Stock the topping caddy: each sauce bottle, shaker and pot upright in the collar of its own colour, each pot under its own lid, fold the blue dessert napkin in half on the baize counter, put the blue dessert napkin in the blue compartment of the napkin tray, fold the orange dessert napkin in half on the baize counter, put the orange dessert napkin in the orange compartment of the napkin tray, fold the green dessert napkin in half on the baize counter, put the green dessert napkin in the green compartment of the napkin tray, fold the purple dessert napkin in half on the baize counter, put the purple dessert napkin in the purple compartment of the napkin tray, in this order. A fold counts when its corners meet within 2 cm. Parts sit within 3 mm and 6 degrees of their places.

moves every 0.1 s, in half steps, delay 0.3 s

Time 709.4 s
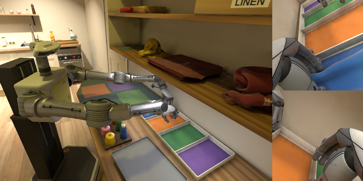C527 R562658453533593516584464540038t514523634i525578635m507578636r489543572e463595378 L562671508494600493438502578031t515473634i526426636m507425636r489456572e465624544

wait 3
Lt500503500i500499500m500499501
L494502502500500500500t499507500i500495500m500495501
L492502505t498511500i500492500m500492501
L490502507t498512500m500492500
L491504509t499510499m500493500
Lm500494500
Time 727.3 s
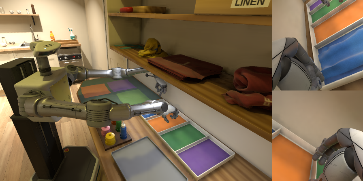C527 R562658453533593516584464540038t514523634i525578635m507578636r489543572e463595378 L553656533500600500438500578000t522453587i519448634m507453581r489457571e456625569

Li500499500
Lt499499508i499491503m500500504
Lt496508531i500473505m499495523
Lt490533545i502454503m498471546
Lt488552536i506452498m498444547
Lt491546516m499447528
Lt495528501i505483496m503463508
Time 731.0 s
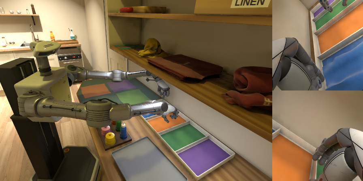C527 R562658453533593516584464540038t514523634i525578635m507578636r489543572e463594378 L561658519516599497439512579000t523452586i519449634m507453580r489456572e457630564

L521514453499502482500
L519518459499500484500
L512526471
L507530484
L501526490
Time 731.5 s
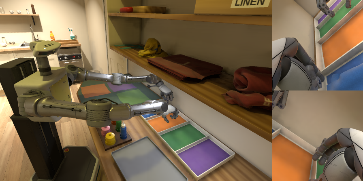C527 R562658453533593516584464540038t514523634i525578635m507578636r489543572e463594379 L568662506531595495443523579000t523452586i519449634m507453580r489456572e458635558

L500518494
L498508498
hold
hold
hold
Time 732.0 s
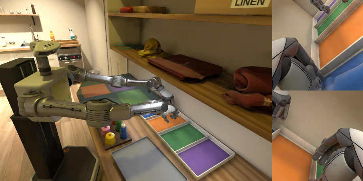C527 R562658453533593516584464540038t514523634i525578635m507578636r489543572e463594378 L569668504532595495443524579000t523452586i519449634m507453580r489456572e458638555

L498500498
hold
L498502498
L498500496500502498500
L496502496
L496502496
L498502496
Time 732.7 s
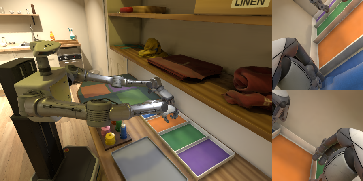C527 R562658453533593516584464540038t514523634i525578635m507578636r489543572e463594378 L569669504532594495444524579000t523452586i519449634m507453580r489456572e458638555

L498502496
L498504496
L498504498
L498504500
L498504500
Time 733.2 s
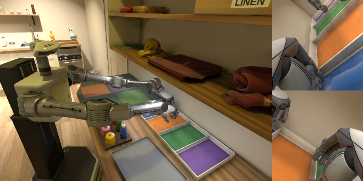C527 R562658453533593516584464540038t514523634i525578635m507578636r489543572e463594378 L569670503533594495444524580000t523452586i519449634m507453580r489456572e458639554

L498504498
L496502498
L496502500
L496502502
L496502500
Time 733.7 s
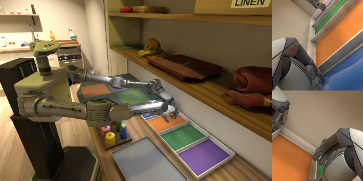C527 R562658453533593516584464540038t514523634i525578635m507578636r489543572e463594378 L570672502533594494444524580000t523452586i519449634m507453580r489456572e458640553

L496498500
hold
hold
hold
hold
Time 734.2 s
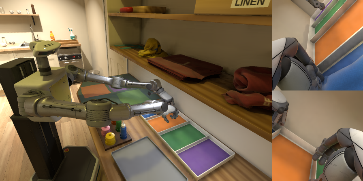C527 R562658453533593516584464540038t514523634i525578635m507578636r489543572e463594379 L569672503533594495444524580000t523452586i519448634m507453580r489456572e458640554

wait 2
L498498500
L500498502
L504498502
L506498504
L506498504
L504498504
L504498504
L504498504
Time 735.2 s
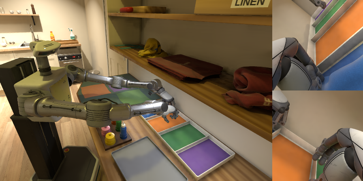C527 R562658453533593516584464540038t514523634i525578635m507578636r489543572e463594379 L571672503533594494444524580000t523452586i519449634m507453580r489456572e459639552

L504498504
L504498504
L502498502
hold
L498498500
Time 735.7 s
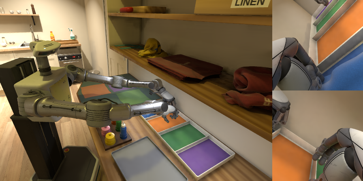C527 R562658453533593516584464540038t514523634i525578635m507578636r489543572e463594378 L573672505533594494444524580000t523452586i519449634m507453580r489456572e460637551

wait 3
L498498500
L500498502
L500498502
L500498504
L500498502
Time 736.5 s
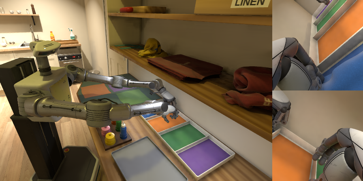C527 R562658453533593516584464540038t514523634i525578635m507578636r489543572e463594378 L574672505533594495444524580000t523452586i519449634m507453580r489456572e460637550

hold
hold
L496490500
L494480500
L488472507500500502500i500499500
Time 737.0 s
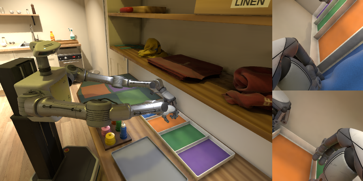C527 R562658453533593516584464540038t514523634i525578635m507578636r489543572e463594378 L574672505533594495444524580000t523452586i519449634m507453580r489456572e460636550

L483470515500498506500
L477470523501498512500
L476472530503498514500i500501500
L474472530503498514500i500502499
L474472532501498516500i500501500
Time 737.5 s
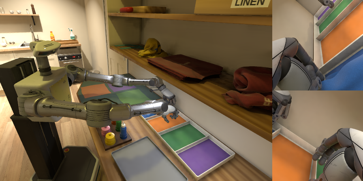C527 R562658453533593516584464541038t514523634i525578635m507578636r489543572e463594378 L571667508529596495443521579000t523452586i519448634m507453580r489456572e460634554

L476474528501500514500i500499500
L479480523501500512500i500499500
L485486517503498510500
L491488511
hold
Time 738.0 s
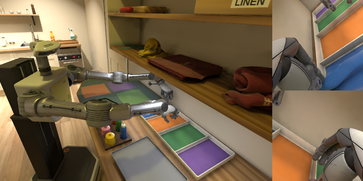C527 R562658453533593516584464540038t514523634i525578635m507578636r489543572e463594378 L565661516518598497440513579000t523452587i519450634m507453580r489456572e459629559

hold
hold
L494500502500500496500
L492504505501502492500
L492508506505502488500
L493512508507502484500
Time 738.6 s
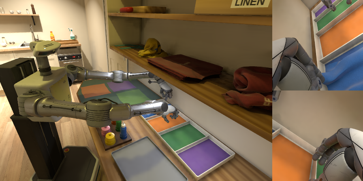C527 R562658453533593516584464540038t514523634i525578635m507578636r489543572e463594378 L564659517515599498439511578000t522453587i519451634m507453580r489456572e459629560

L493514508505502482500
L492518506505500484500
L494516502503500490500
L496514498
L498510498
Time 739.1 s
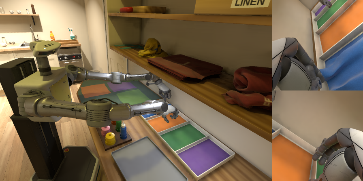C527 R562658453533593516584464541038t514523634i525578635m507578636r489543572e463594378 L564662520528596502442516580000t522453587i519451634m507453580r489456572e454635566

L498506498
L498502498
L498500500500500498500
hold
hold
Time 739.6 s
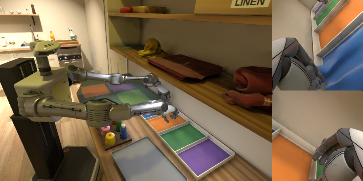C527 R562658453533593516584464540038t514523634i525578635m507578636r489543572e463594378 L563666520531595503442516580000t522453587i519451634m507453580r489456572e453637566

L498496498
L500494496502500500500
L502490494504500498500
L504488494506498498500
L504488494508498497500
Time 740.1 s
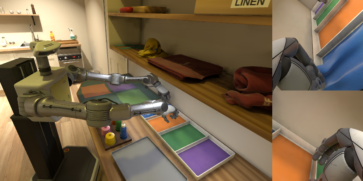C527 R562658453533593516584464541038t514523634i525578635m507578636r489543572e463594379 L564666520531595503442517580000t522453587i519451634m507453580r489456572e453638566

L504488494508500497500
L504488494506500498500
L504488494506498498500
L504488494506498498500
L506490494506500498500
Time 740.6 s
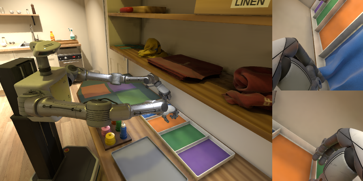C527 R562658453533593516584464540038t514523634i525578635m507578636r489543572e463594379 L565664519533594508442513580000t522453587i519451634m507453580r489456572e455636564

L506490494506500498500
L506490494506498498500
L506492494
L506496494
L508498494
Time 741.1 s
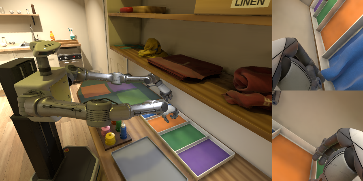C527 R562658453533593516584464540038t514523634i525578635m507578636r489543572e463594379 L567661518534593513442510580000t522453587i519451634m507453580r489456572e457634562

L508498494
L508498494
L506498494
L506498494
L508500494
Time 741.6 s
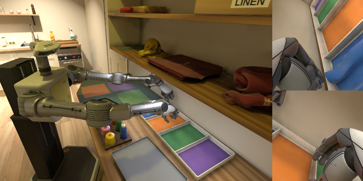C527 R562658453533593516584464540038t514523634i525578635m507578636r489543572e463594379 L570661516535593514441510580000t522453587i519451634m507453580r489456572e459632559

L508498494
L506498496
hold
L498498498
hold
